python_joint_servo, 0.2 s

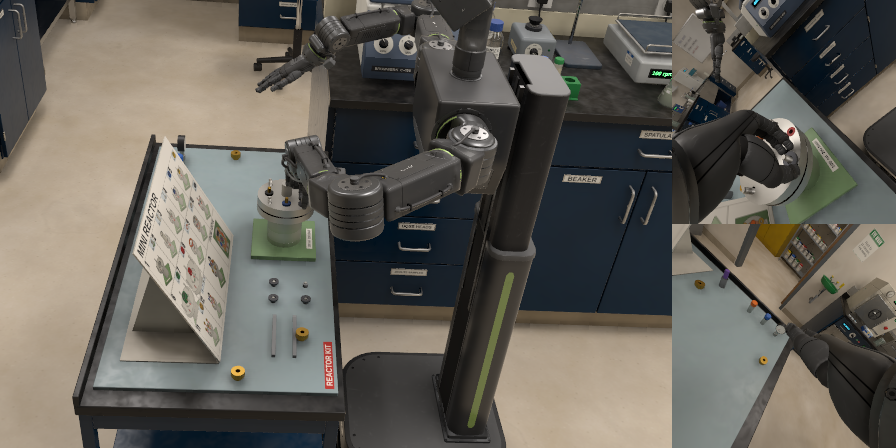R joints 92 99 -93 133 66 -59 40, 407 -370 209, 0 -1 -100, 100 1 0, 23, tips 46 87 62, 23 120 82, 4 126 89, -15 122 82, -33 103 72. L joints 93 46 -104 125 94 -43 -16, 373 40 159, 0 0 -100, 0 100 0, 20, tips 13 -23 104, 20 -55 105, 6 -57 106, -9 -36 47, -18 -35 43. Torso joints 731. Base. Camera 452 1534 1146, -8 -82 -57, -100 4 8
right.servo_j([1.609, 1.733, -1.627, 2.318, 1.152, -1.036, 0.691])
right.gripper.move(0.023)
right.move_thumb(0.046, 0.087, 0.062)
right.move_index(0.023, 0.120, 0.082)
right.move_middle(0.004, 0.126, 0.089)
right.move_ring(-0.015, 0.122, 0.082)
right.move_little(-0.033, 0.103, 0.072)
left.servo_j([1.619, 0.809, -1.821, 2.188, 1.634, -0.745, -0.273])
left.gripper.move(0.020)
left.move_thumb(0.013, -0.023, 0.104)
left.move_index(0.020, -0.055, 0.105)
left.move_middle(0.006, -0.057, 0.106)
left.move_ring(-0.009, -0.036, 0.047)
left.move_little(-0.018, -0.035, 0.043)
torso.move(0.731)
base.move(0.000, 0.000, 0.000)

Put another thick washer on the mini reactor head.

right.move_middle(0.004, 0.129, 0.085)
right.move_little(-0.034, 0.102, 0.072)
left.gripper.move(0.027)
left.move_thumb(0.013, -0.019, 0.104)
left.move_index(0.020, -0.058, 0.105)
left.move_middle(0.006, -0.060, 0.105)
left.move_ring(-0.009, -0.034, 0.050)
left.move_little(-0.017, -0.033, 0.046)
